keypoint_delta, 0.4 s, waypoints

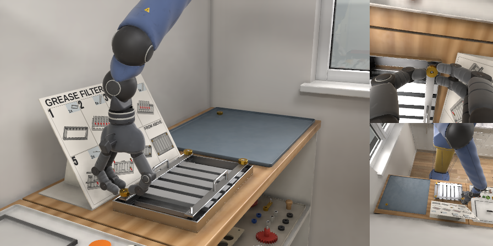R -148 440 926, 0 100 0, -90 0 44, 20, tips 0 -22 158, 15 21 160, -15 21 160. Base. Camera 488, 0 28 96, 100 1 0

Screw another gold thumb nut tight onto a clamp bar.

R500500500482500509517500492t500506499i500494499m500493499 B500500500
